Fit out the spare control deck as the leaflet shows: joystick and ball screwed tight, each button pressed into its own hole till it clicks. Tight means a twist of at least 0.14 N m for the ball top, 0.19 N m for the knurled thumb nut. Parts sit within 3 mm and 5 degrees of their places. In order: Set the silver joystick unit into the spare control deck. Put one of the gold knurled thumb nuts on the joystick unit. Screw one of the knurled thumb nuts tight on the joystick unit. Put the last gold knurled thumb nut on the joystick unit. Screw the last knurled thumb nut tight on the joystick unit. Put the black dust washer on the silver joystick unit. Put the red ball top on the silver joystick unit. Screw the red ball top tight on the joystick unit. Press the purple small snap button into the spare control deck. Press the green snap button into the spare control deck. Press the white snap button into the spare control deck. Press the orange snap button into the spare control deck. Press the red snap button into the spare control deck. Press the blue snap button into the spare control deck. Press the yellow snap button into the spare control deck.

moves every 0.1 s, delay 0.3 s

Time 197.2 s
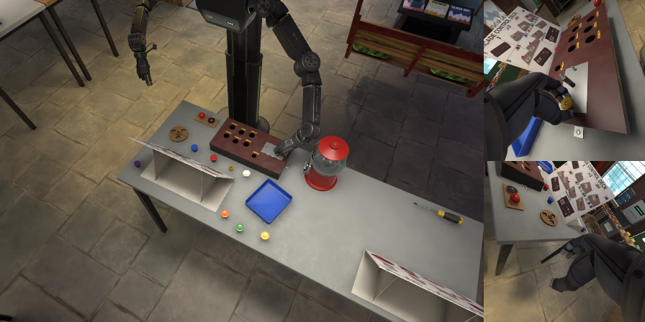C558 R373786558500600500521500402050t513508604i520571606m505571605r492534556l482533550e372726653 L546806454498600500599502513017t509474604i521444605m505445604r492464547l482465543e568728520

L500499502499446500500t500502500i500497500m500497500
L499499502499445500500t500502500
L499499502499450501500m500499500
L498499502499458502500m500502500
L498499502498467503500
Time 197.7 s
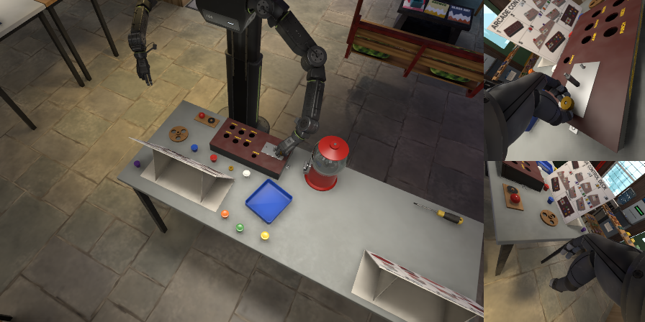C558 R374786559500600500521500402050t513508604i520571606m505571605r492534556l482533550e372726653 L546806455500600500588500547023t508477604i521441606m505441604r492464547l482465543e577724526

L497499502499473503500
L498498502499476502500
L498498501499477502500
L499498500499473500500
L500499499499460500500
